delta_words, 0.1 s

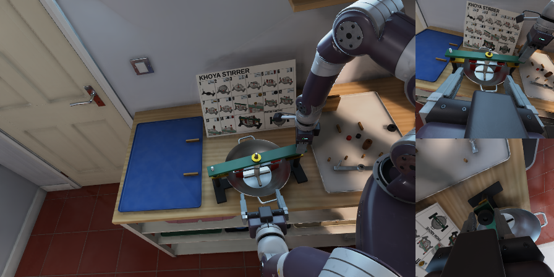R 202 771 491, 0 100 0, -19 0 -98, 42. L 34 709 279, -5 40 92, 100 0 5, 94. Base. Camera 937, -14 80 58, 98 18 0

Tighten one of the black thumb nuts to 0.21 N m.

R right 1 ccw 25 L right 0 B500500500
